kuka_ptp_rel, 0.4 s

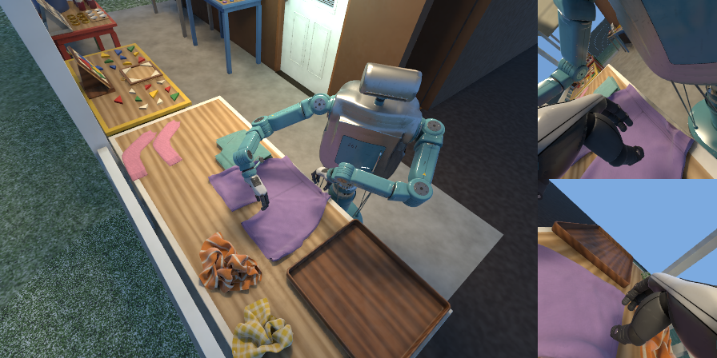R joints 38 56 -19 89 92 -67 -44, 532 -338 944, 13 16 -98, 60 77 20, 40, tips 15 19 125, 21 74 126, 4 74 125. L joints 83 5 -86 96 97 -63 -37, 318 -121 942, -1 0 -100, 54 84 0, 39, tips 15 -20 124, 21 -74 126, 4 -74 125. Torso joints 300. Base. Camera 1189 -75 1970, -60 -21 -77, -38 92 4

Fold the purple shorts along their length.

R: PTP_REL {A1 -0.07, A2 0.03, A3 0.07, A4 -0.10, A5 0.12, A6 0.00, A7 -0.16}
R: GRIP(40.1)
L: PTP_REL {A1 0.02, A2 -0.15, A3 -0.03, A4 -0.13, A5 -0.02, A6 -0.01, A7 0.04}
L: GRIP(39.6)
SET_base({forward 41.3, left 73.6, turn_left 1.01})
